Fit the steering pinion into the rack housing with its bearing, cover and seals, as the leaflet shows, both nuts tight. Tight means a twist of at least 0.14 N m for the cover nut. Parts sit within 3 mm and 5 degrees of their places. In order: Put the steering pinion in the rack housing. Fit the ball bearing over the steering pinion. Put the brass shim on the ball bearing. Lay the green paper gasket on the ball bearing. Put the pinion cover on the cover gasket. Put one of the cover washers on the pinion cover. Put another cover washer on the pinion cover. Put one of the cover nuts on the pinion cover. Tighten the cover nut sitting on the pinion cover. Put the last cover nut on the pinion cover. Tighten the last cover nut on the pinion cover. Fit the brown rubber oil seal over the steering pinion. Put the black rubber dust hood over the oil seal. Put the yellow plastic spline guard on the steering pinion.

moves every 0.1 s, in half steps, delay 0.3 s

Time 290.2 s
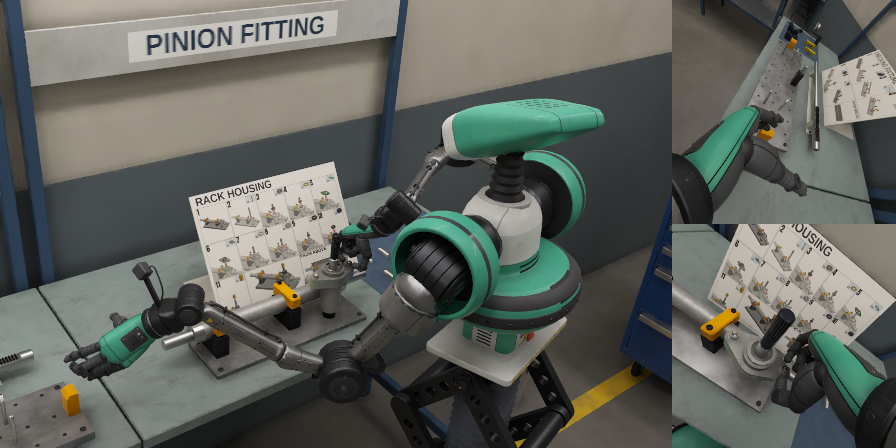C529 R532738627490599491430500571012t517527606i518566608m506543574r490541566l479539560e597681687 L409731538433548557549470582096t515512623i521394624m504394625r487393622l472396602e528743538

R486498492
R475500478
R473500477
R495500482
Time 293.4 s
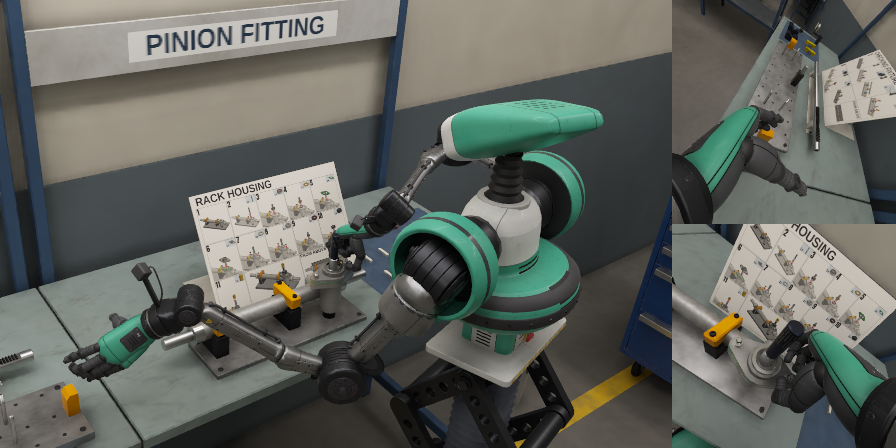C529 R529738626490599491430500571012t518527606i518566608m506543574r490541566l479539560e595680685 L409732538433548557548470582096t515512623i521394624m504394625r487393622l472396602e528743538

R484500491
R474498475
R471500476
R495500482t503501499
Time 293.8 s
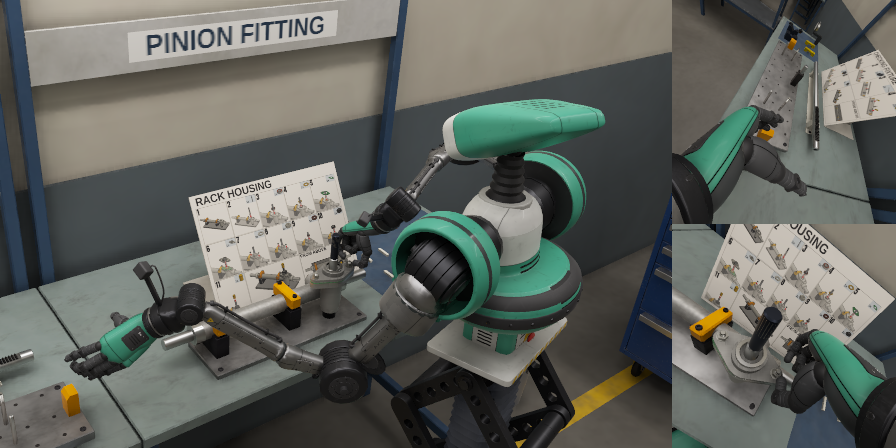C529 R532739630490599490430500571013t516527607i518566608m506543574r490541566l479539560e600680688 L410731538433548557549470582096t515512623i521394624m504394625r487393622l472396602e528743538

R522500490
R527498517t501500500e526494516
R513498539e537490521
R496500524t499500500
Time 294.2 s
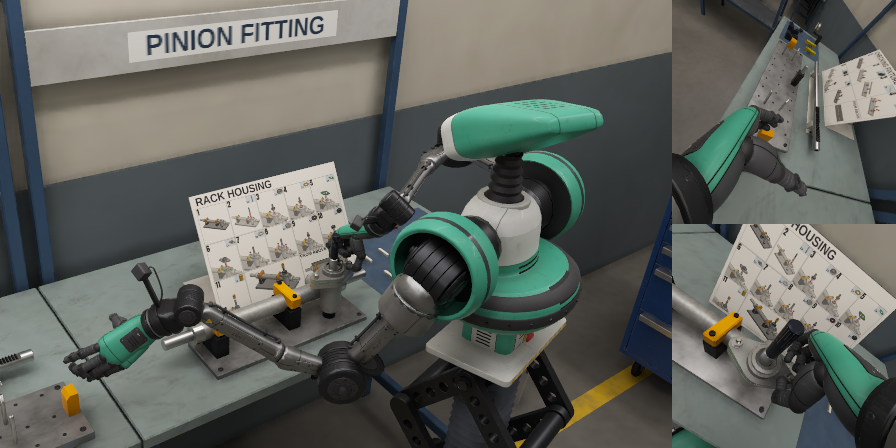C529 R529739626490599491430500571013t518527606i518566608m506543574r490541566l479539560e595681685 L409732538433548557549470582096t515512623i521394624m504394625r487393622l472396602e528743538

R486500492t499500500
R473500477
R472500479t500501499
R497500483
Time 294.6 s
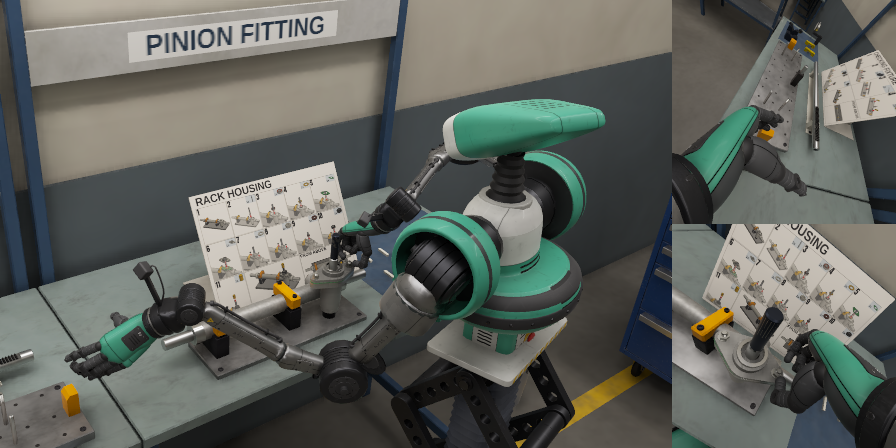C529 R532738630490599490430500571014t517526607i518566608m506543574r490541566l479539560e600680688 L410731538433548557549470582096t515512623i521394624m504394625r487393622l472396602e528743538

R526500492t500501499
R530500516
R513500539t500500501
R496498524t500500501e517492510
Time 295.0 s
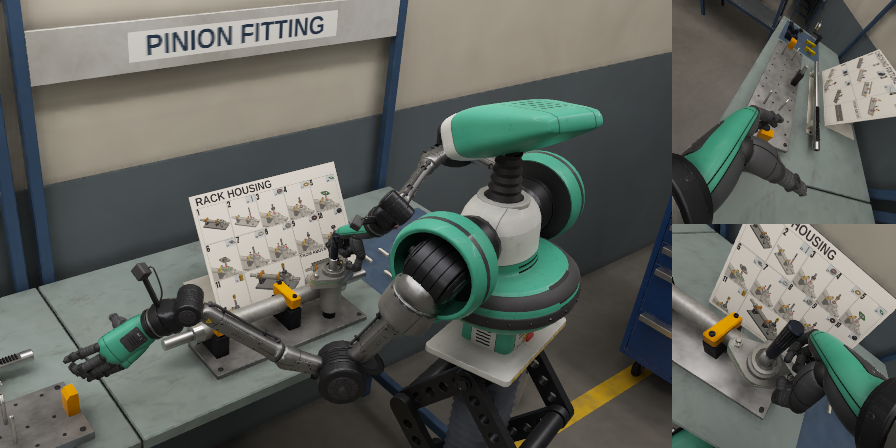C529 R529739626490599491430500571013t517527606i518566608m506543574r490541566l479539560e595680685 L409732538433548557549470582096t515512623i521394624m504394625r487393622l472396602e528743538

R484500493e484492491
R474500475
R474500475t502501499
R495500482t504501499
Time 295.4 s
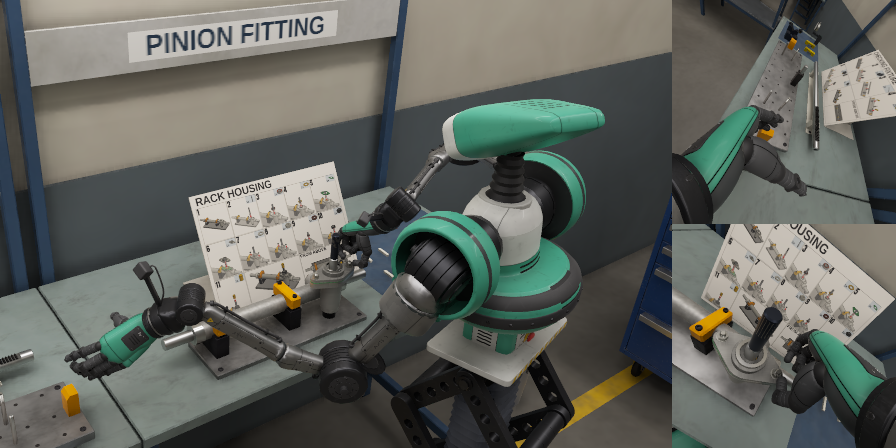C529 R532739630490599490430500571013t516527607i518566608m506543574r490541566l479539560e600680688 L409731538433548557549470582096t515512623i521394624m504394625r487393622l472396602e528743538

R521500492
R527500517
R515500540t499500500
R497500525
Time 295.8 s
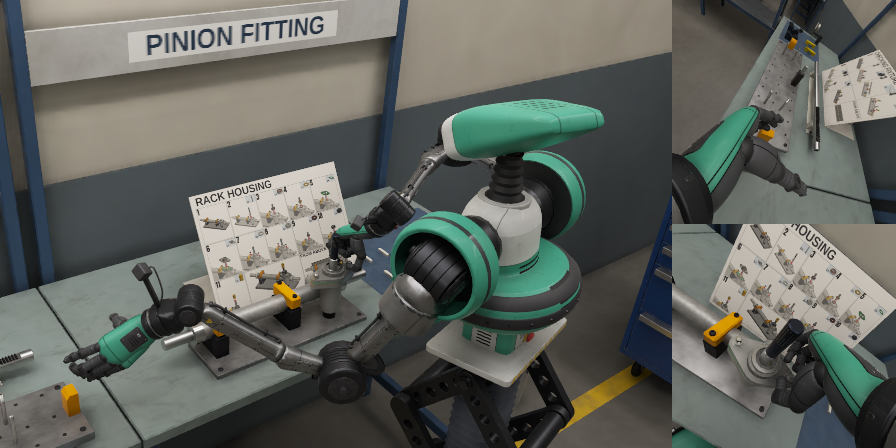C529 R529739626490599491430500571013t517527606i518566608m506543574r490541566l479539560e595680685 L409732537433548557549470582096t515512623i521394624m504394625r487393622l472396602e528743538

R485498493
R473498477
R471500476e466496478
R495500482
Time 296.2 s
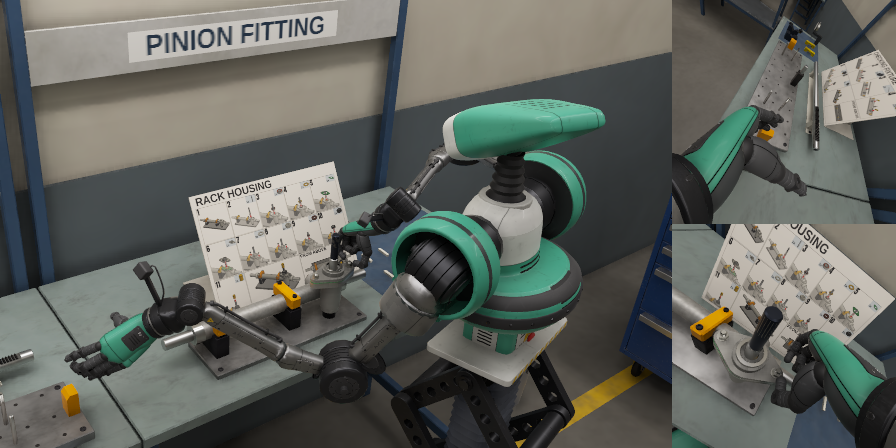C529 R532739630490599490430500571014t517526607i518566608m506543574r490541566l479539560e600680688 L409731538433548557549470582096t515512623i521394624m504394625r487393622l472396602e528743538

R524500491t501501500
R529500518
R513500539
R496500524
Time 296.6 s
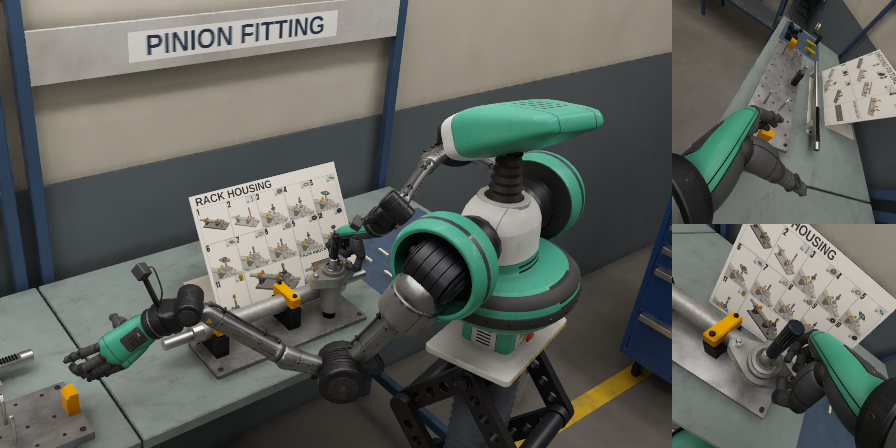C529 R528739626490599491430500572013t517527606i518566608m506543574r490541566l479539560e595680685 L409732538433548557548470582096t515512623i521394624m504394625r487393622l472396602e528743538

R484498491
R476498476t500501499
R474498475
R495500482e482494487
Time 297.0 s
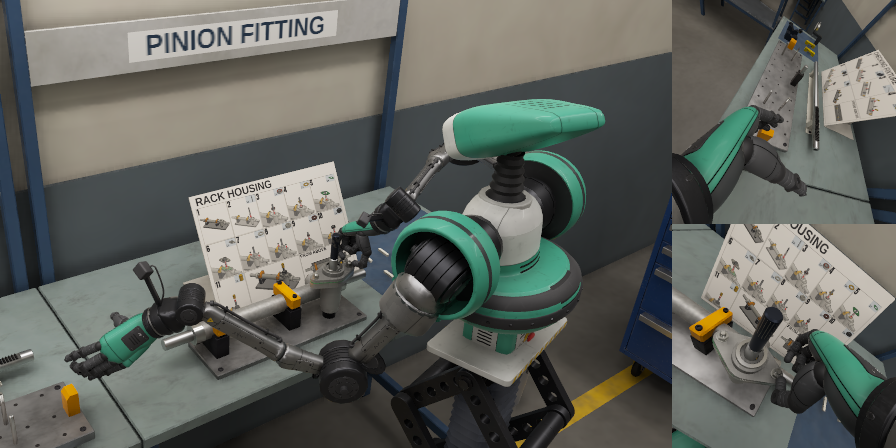C529 R532739630490599491430500571013t517527607i518566608m506543574r490541566l479539560e600680688 L409731538433548557549470582096t515512623i521394624m504394625r487393622l472396602e528743538

R521502492t501501499e502498501
R527500517e526496516
R513498539
R496498524t500500501
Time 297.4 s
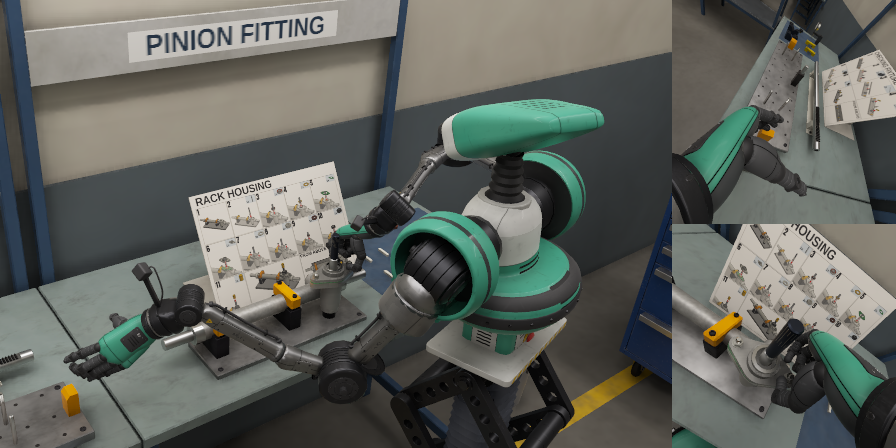C529 R529739626490599491430500571013t517527606i518566608m506543574r490541566l479539560e595680685 L409732538433548557549470582096t515512623i521394624m504394625r487393622l472396602e528743538

R485500493
R473500477
R472500479
R496500489
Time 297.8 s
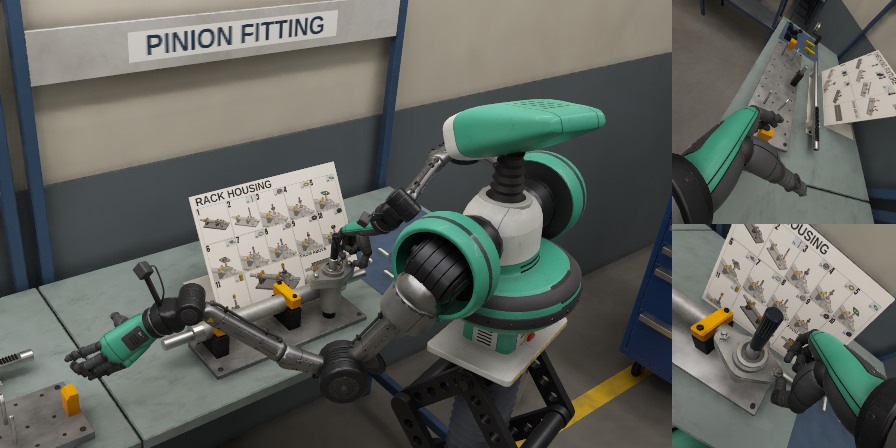C529 R532738630490599490430500571013t517526607i518566608m506543574r490541566l479539560e600680688 L410731538433548557549470582096t515512623i521394624m504394625r487393622l472396602e528743538

R523500497t500501499
R529498500
hold
hold
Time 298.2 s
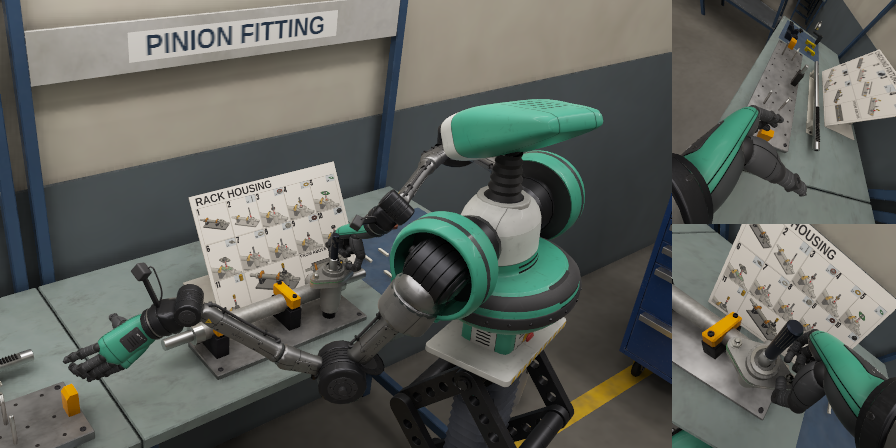C529 R529739627490599491430500571013t517527607i518566608m506543574r490541566l479539560e596680686 L409732538433548557549470582096t515512623i521394624m504394625r487393622l472396602e528743538

hold
hold
hold
hold
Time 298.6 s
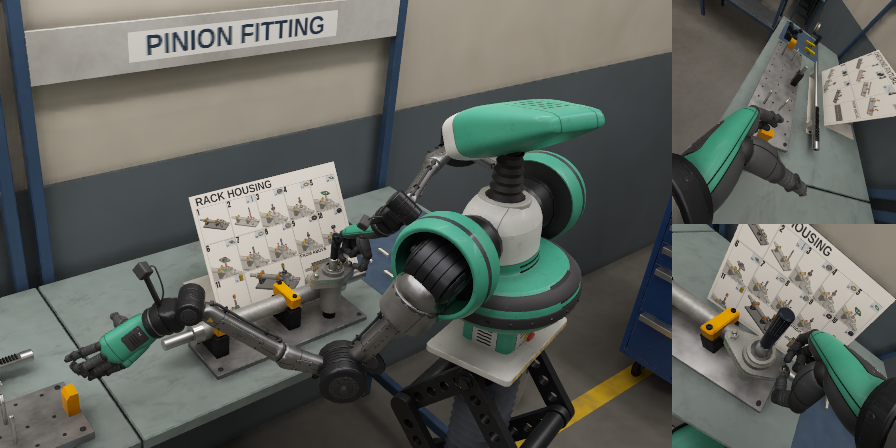C529 R532738627490599491430500571013t517527606i518566608m506543574r490541566l479539560e597681687 L409731538433548557549470582096t515512623i521394624m504394625r487393622l472396602e528743538

hold
hold
R500500500
hold
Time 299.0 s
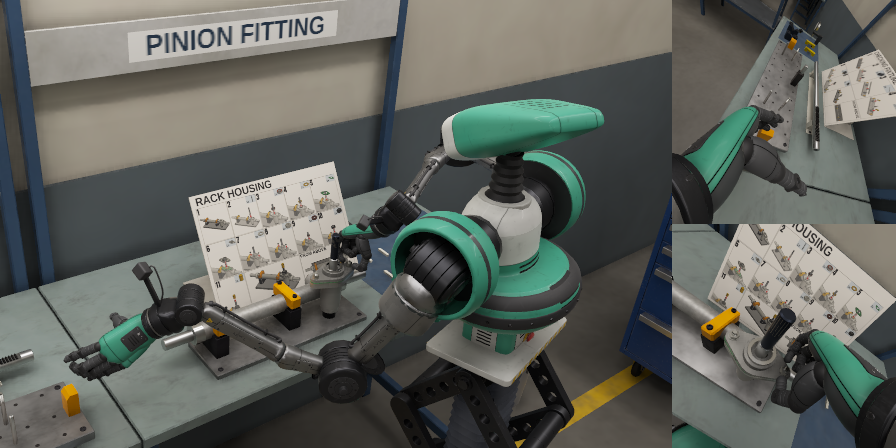C529 R532739627490599491430500571013t517527606i518566608m506543574r490541566l479539560e597681687 L409731538433548557549470582096t515512623i521394624m504394625r487393622l472396602e528743538

hold
R502500521
R500498535
R495498520e514492508
R486498492e483492490
R475500478
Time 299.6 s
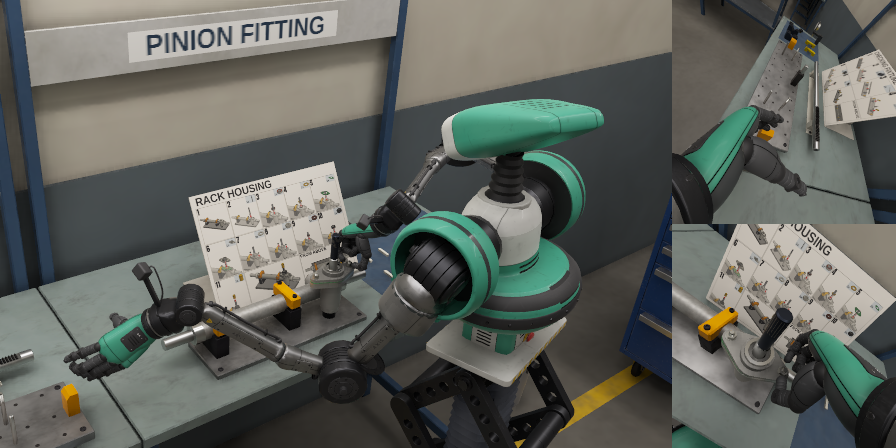C529 R532739629490599491430500571013t517527606i518566608m506543574r490541566l479539560e598681687 L409732538433548557549470582096t515512623i521394624m504394625r487393622l472396602e528743538

R473500477
R495500482t501502499
R522500490
R527500517
